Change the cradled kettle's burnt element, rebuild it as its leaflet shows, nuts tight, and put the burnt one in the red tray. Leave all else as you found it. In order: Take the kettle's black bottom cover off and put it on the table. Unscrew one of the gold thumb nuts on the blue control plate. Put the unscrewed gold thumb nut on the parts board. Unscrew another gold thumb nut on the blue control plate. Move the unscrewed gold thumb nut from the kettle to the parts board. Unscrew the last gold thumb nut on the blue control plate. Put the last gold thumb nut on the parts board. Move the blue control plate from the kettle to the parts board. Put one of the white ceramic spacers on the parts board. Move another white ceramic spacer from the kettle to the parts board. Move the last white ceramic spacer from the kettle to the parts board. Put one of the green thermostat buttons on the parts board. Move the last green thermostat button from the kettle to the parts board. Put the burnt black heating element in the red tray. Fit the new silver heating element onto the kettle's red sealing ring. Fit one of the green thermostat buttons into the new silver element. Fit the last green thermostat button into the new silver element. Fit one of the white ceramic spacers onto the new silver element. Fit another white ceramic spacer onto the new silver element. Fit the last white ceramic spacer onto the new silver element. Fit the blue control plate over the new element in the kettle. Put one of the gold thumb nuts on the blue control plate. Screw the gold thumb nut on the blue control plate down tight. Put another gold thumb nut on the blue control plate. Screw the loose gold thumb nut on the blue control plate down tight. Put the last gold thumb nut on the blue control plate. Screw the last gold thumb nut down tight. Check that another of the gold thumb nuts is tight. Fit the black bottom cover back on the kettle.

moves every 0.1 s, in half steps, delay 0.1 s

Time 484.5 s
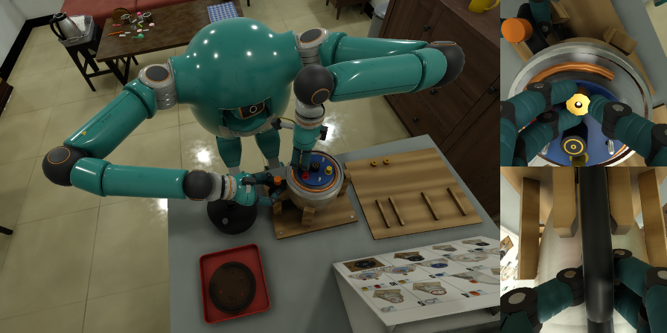C557 R501664331582554516481500598000t500505641i512507644m488504643e380614329 L517642341497600495546506589003t500510643i512487646m488493645e587599369

hold
hold
L491500506501526501500e497498500
L491500506501548501500
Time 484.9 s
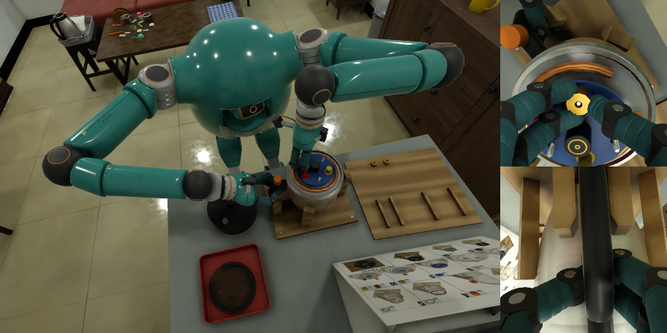C557 R501664331582554516481500598000t500505641i512507644m488504643e380614329 L517642341497600495548506588003t500510643i512487646m488493645e587600369

L493498507503556500500i500529484m500524486
L493498507503554500500
L491500506500536500500i500531483m500521487
hold
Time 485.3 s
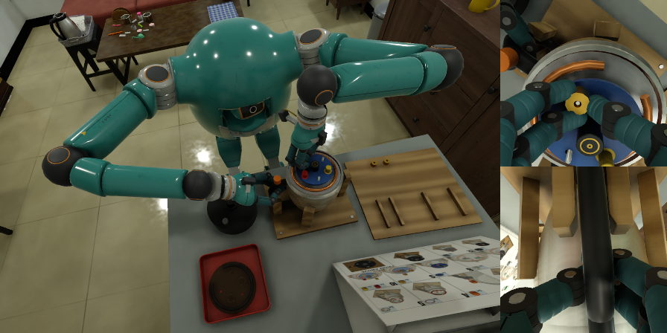C557 R500664331582554516481500598000t500506640i512506644m488504644e380614329 L517642341496600496577506563002t500510643i512486646m488496644e587602369

L493500507503506500500
hold
Rm500476486
hold
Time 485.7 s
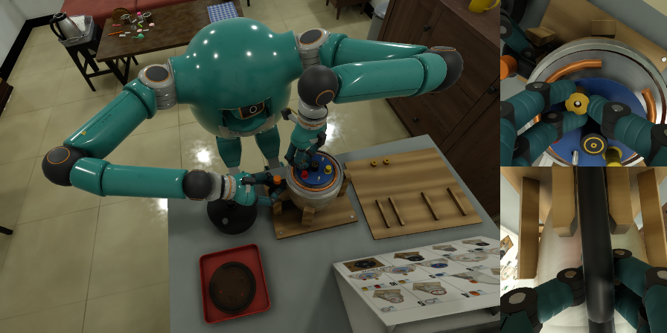C557 R500664331582554516481500598000t500506640i512506644m488504644e380614329 L517642341495600496579506561001t500510643i512486646m488496644e587602369

L493500504
L496500501t500476485i500524488m500515491
Lt500491496i500509497m500505498
Lt500501500i500499500m500499500
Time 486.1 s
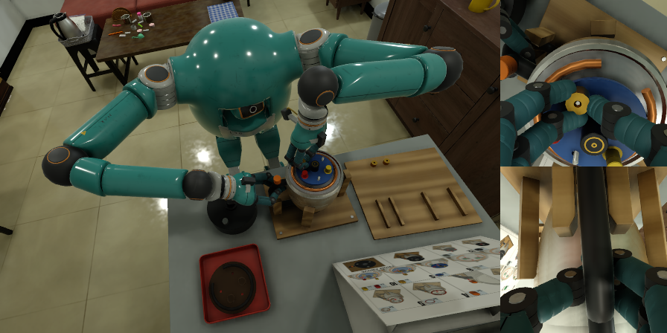C557 R500664331582554516481500598000t500506641i512506644m488504643e380614329 L517642341495600497579506560002t500510643i512486646m488496644e587602369

Lt500502500i500498500m500498500
Rt500525480 Lm500498500
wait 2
L494494503
L494488503m500498500
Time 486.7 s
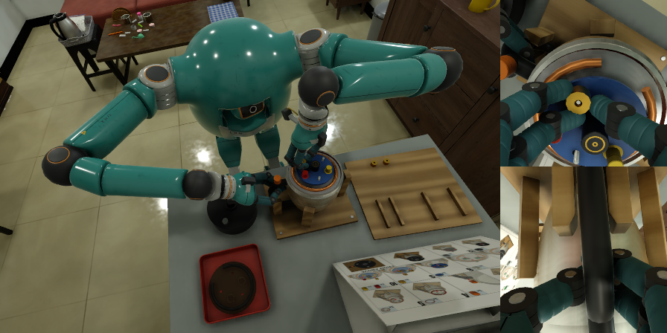C557 R500664331582554516481500598000t500506641i512506644m488504644e380614329 L517642341496600497580506560007t500513643i512483646m488494644e587602369

L493480501
L493474501500494500500
L494474503499454499500m500499500e494472506
Rt500526479 L493476501499412499500t500499500i500502500m500499500e494464508
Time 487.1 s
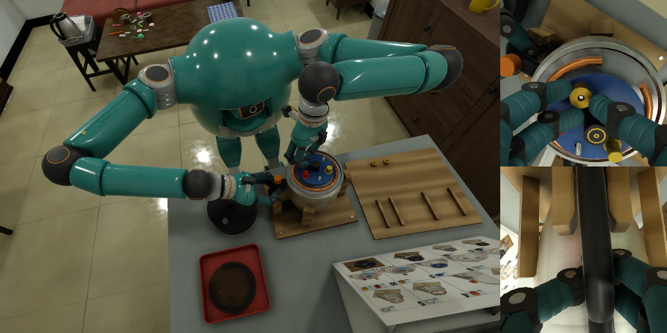C557 R500664331582554516481500598000t500506641i512506644m488504644e380614329 L517638341496600497576505565007t500513643i512483646m488493644e586599369

L494480497500394500500t500502501i500501500m500493501e489466506
L494486494500398500500t500503502m500492502e490472504
L494492494500434500500t500504502
Lt500503501i500499500m500496501
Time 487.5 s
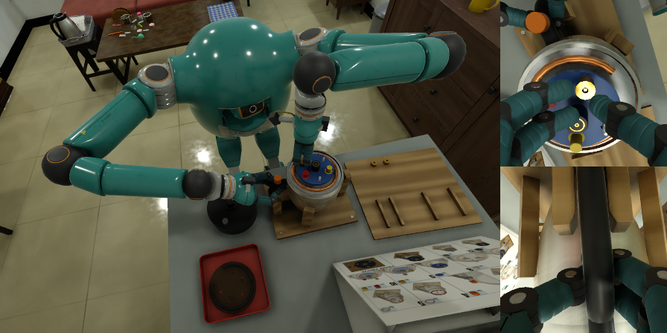C557 R500664331582554516481500598000t500506641i512506644m488504644e380614329 L516634341499600495519505598010t500514644i512484646m488488645e585593370

L497500500500496500500t500502501
hold
Lt500501500
L497502500t500501500
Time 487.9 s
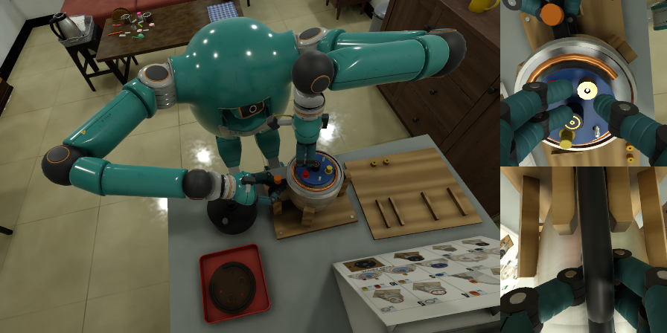C557 R500664331582554516481500598000t500506641i512506644m488504644e380614329 L516634341499600495508505600016t500517645i512484646m488484646e584593370

L499514504499502499500
L499528507
L497534506
L497532503
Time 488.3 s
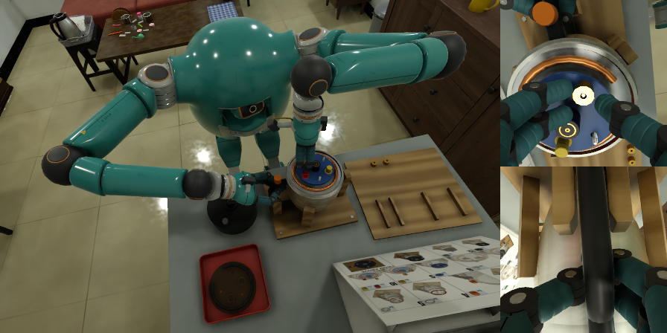C557 R500664331582554516481500598000t500506641i512506644m488504644e380614329 L516638342500600494509506599017t500517645i512483646m488484646e585594370

L497518500
hold
L497502500m500498501
Lt500496500i500503500m500502501
Lt500495500i500504500m500503501
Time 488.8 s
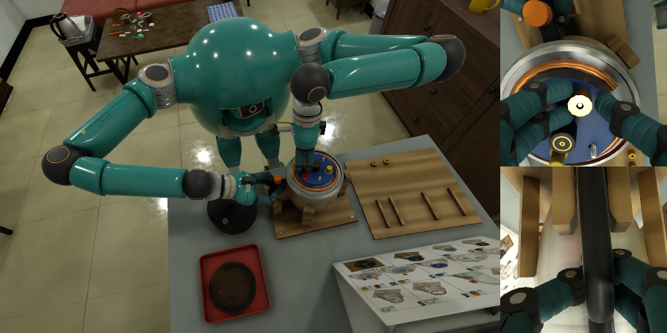C557 R500664331582554516481500598000t500506641i512506644m488504644e380614329 L516641342500600494509506599015t500517645i512484646m488485646e586596370

Lm500504500
Lt500495500i500504500m500500499
Lt500501500i500504500m500500499
Lt500497498i500502499m500504498
Lt500492496i500506497m500509497
Lt500486494i500509496m500513496
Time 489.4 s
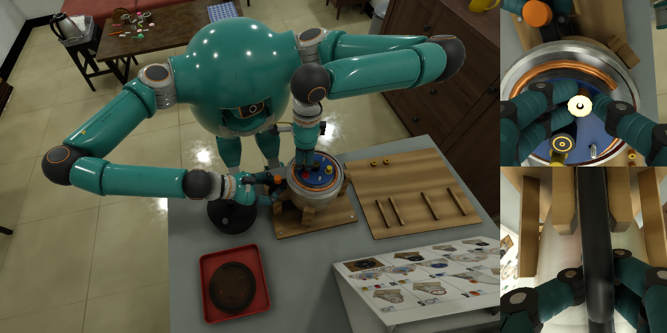C557 R500664331582554516481500598000t500506641i512506644m488504644e380614329 L516642342500600494509506599008t500513645i512488646m488488646e586596370

Lt500485494i500509496
Lt500486494
hold
Lt500483492i500512495m500514494
Lt500472484i500521490m500523489
L496500499500504500500t500466476i500527485m500529484
L496500499500524500500t500466476m500529484
L494500500500546500500t500466476i500527485m500529484
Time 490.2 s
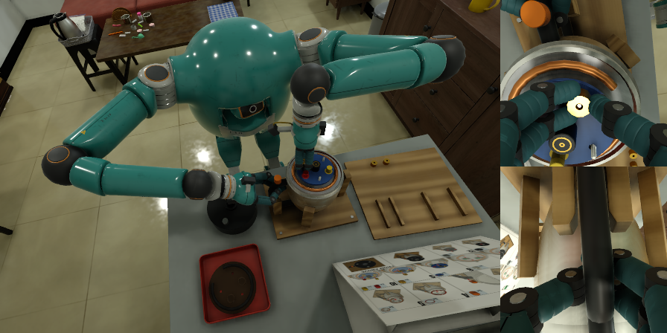C557 R500664331582554516481500598000t500506641i512506644m488504644e380614329 L516642342499600494517506598005t500511644i512489645m488489646e586597370

L496500501500556500500e500510497
L496500501503556500500
Rm500475485 L494500503503536500500
hold
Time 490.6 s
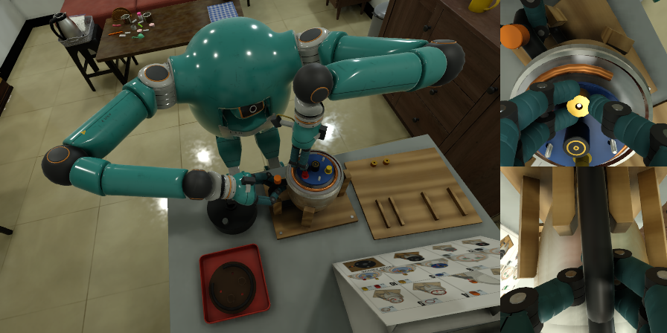C557 R500664331582554516481500598000t500506641i512506644m488504644e380614329 L516642342498600494547506588005t500511644i512489646m488489646e586598370

hold
L494500503503528500500
L496500504501552501500e501504501
L496500504501562501500
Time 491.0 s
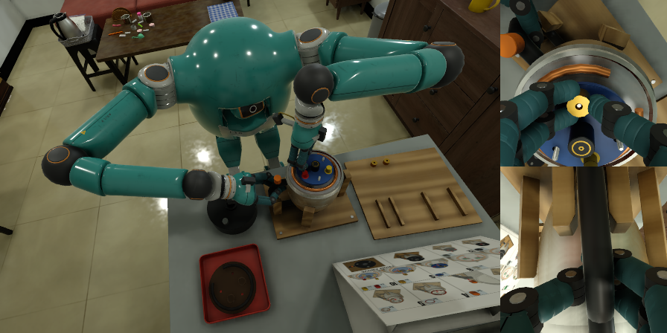C557 R500664331582554516481500598000t500506641i512506644m488504644e380614329 L516642342497600495563506577005t500511644i512489646m488489646e587599370

L496500504503558500500
L496500504503538500500
hold
hold
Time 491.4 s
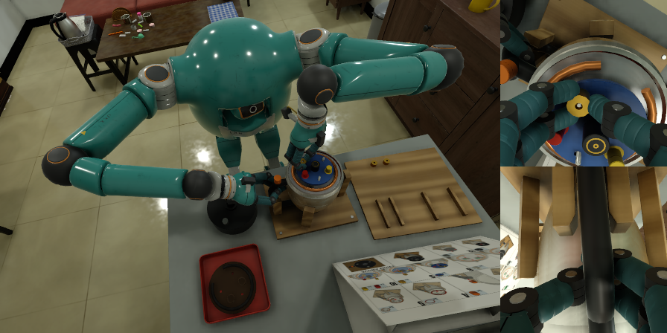C557 R500664331582554516481500598000t500506641i512506644m488504644e380614329 L517642342496600496581506558005t500511644i512489646m488489646e587601369

hold
L496500504
L496500501t500474484i500522488m500522489
Lt500490496i500508497m500508497
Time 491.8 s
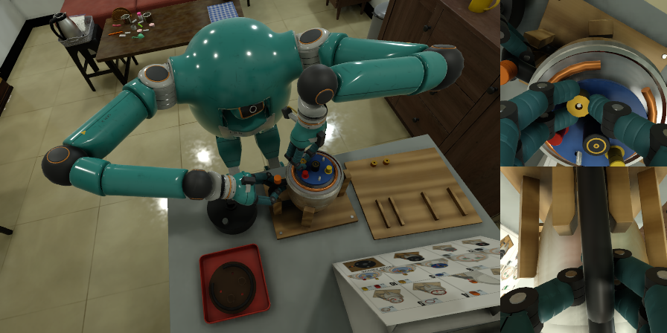C557 R500664331582554516481500598000t500506641i512506644m488504644e380614329 L517642342495600496582506558005t500511644i512489646m488489646e587601370

L496500501t500501500i500499500m500499500
Lt500502500i500498500m500498500
Li500498500m500498500
hold
L497498500
L497494500
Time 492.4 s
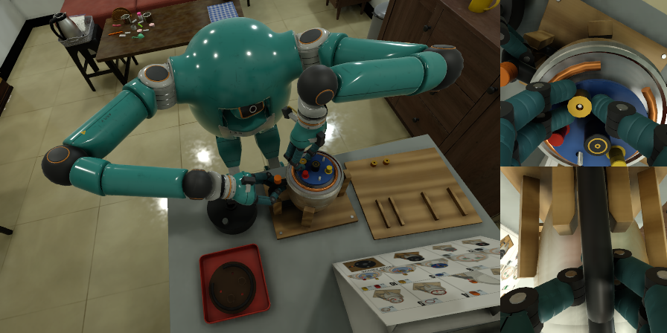C557 R500664331582554516481500598000t500506641i512506644m488504644e380614329 L517642342495600496582506557011t500514644i512486646m488486646e587601369

L497488500
L497482500
L497478500500494500500t500500499
L497480500499468499500m500500499
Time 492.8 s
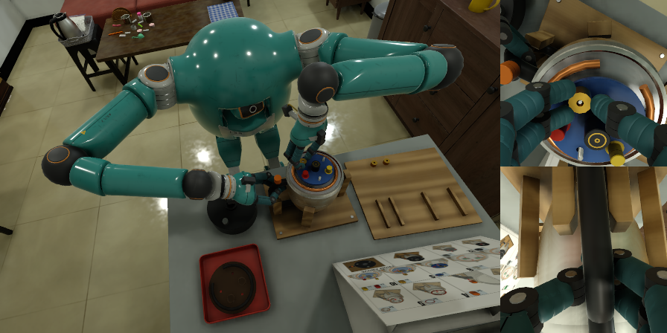C557 R500664331582554516481500598000t500506641i512506644m488504644e380614329 L517639342495600497582506557011t500514644i512486646m488485646e587600369

L497484500499440499500t500502501i500499500m500499500
L497486500500426500500t500503501i500498500m500498500e496476507
L497486497500422500500m500498501e494470508
L496488496500422500500t500502501
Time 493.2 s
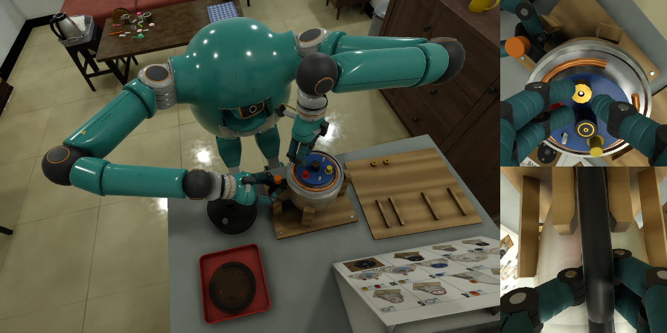C557 R500664331582554516481500598000t500506641i512506644m488504644e380614329 L517635342497600495549506587014t500516645i512485646m488485646e586595371

L494492494500428500500
L496498496501456499500
L497500497499484499500
hold
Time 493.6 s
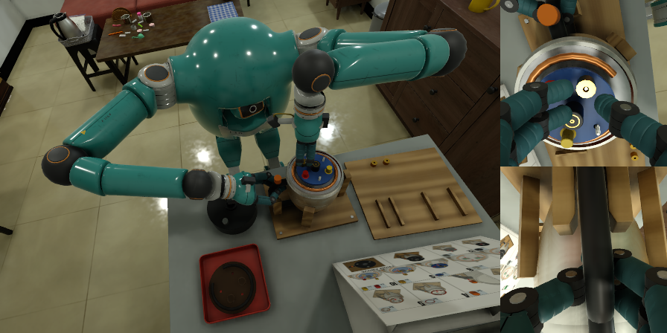C557 R500664331582554516481500598000t500506641i512506644m488504644e380614329 L516634341500600495510505599016t500517645i512484646m488484647e584592370

L497500500500500500500
L497502500
L496514504
L496528507503500500500
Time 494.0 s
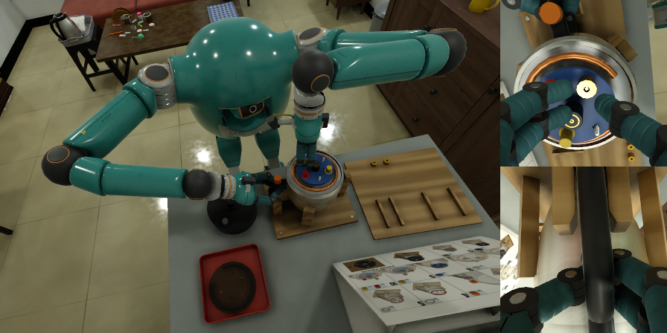C557 R500664331582554516481500598000t500506641i512506644m488504644e380614329 L516634341500600494509506599016t500517645i512484646m488484647e584593370

L497534506
L497532503500500500500
L497518500
L497506500
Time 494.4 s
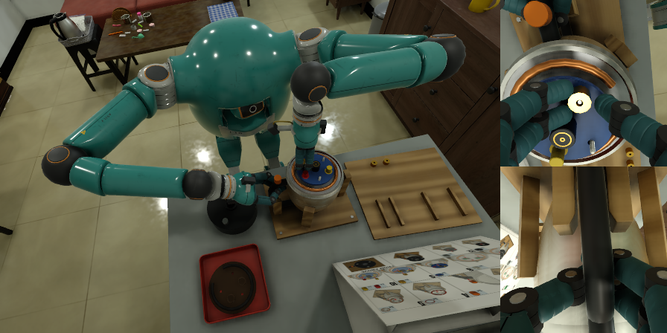C557 R500664331582554516481500598000t500506641i512506644m488504644e380614329 L516641342500600495509505599016t500517645i512484646m488484647e586596370

hold
Lt500495500i500504500m500505500
Lm500500501
Lt500495500m500499500
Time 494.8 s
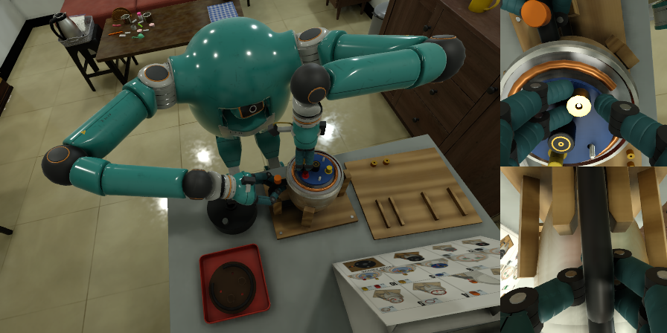C557 R500664331582554516481500598000t500506641i512506644m488504644e380614329 L516641342500600495509505599015t500517646i512484646m488485647e586596370

Lt500495500i500504500
Lt500497498i500502499m500505498
Lt500492496i500507497m500510497
Lt500487493i500511495m500514495
L497500500t500488495i500509497m500511497
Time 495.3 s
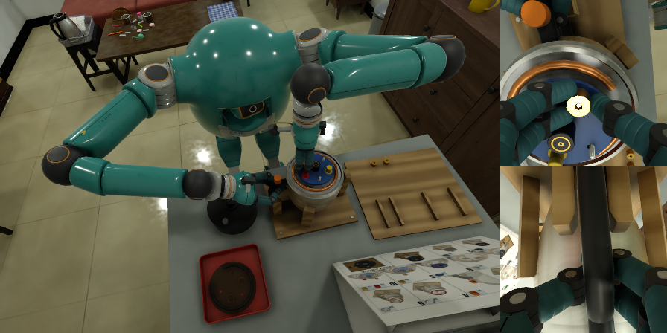C557 R500664331582554516481500598000t500506641i512506644m488504644e380614329 L516641342500600495509505599009t500512645i512487646m488486646e586596370

Li500508497
Li500508497
Lt500488495m500510496
Li500509496
Lt500488494m500511495
Lt500487494
hold
Lt500478488i500517493m500518492
Lt500467478i500526486m500528486
L497500500500514500500t500466476i500527485m500529484e500496503
L496500501500536500500t500466476i500527485m500529484
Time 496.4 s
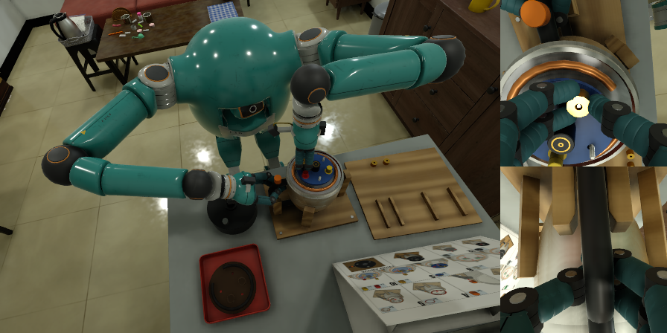C557 R500664331582554516481500598000t500506641i512506644m488504644e380614329 L516642342499600495513505599005t500510644i512489645m488488646e586596370

Rt500525479 L496500501500552500500
L496500501501560501500i500528484
L494500503503562500500
L494500503503562500500e501512496
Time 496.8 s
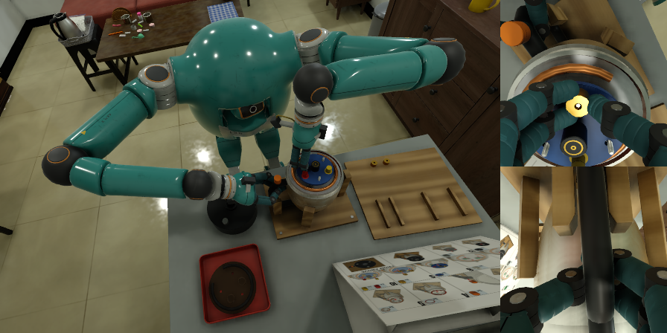C557 R500664331582554516481500598000t500506641i512506644m488504644e380614329 L517642342498600495551506586005t500510644i512488646m488488646e586598370

L494500503503550500500
hold
hold
hold
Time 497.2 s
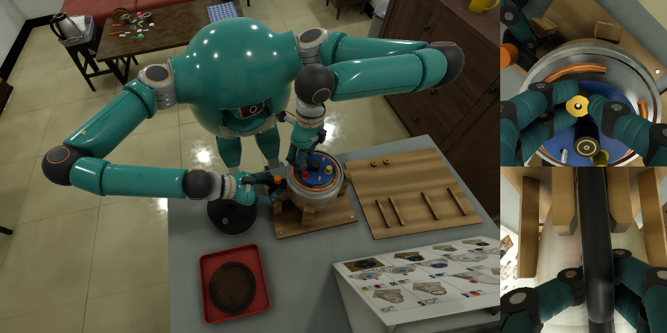C557 R500664331582554516481500598000t500506641i512506644m488504644e380614329 L517642342497600495567505574005t500510644i512488646m488489646e587599370

L494500503
L496500501t500474484i500523489m500522490
Lt500490496i500508497m500508497
Lt500501500i500499500m500499500
L496500501501504501500t500502500i500498500m500498500
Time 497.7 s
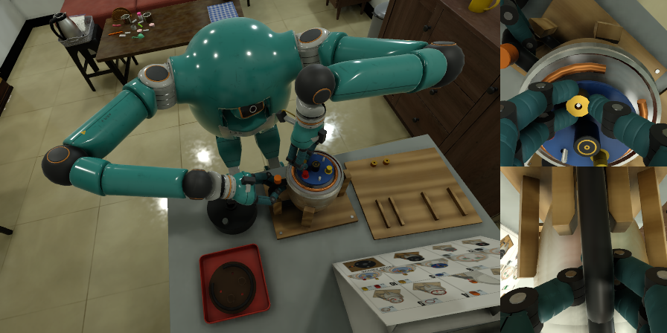C557 R500664331582554516481500598000t500506641i512506644m488504644e380614329 L517642342497600495567505574007t500511645i512487646m488488646e587599370

L496500501m500498500
hold
hold
L496494501
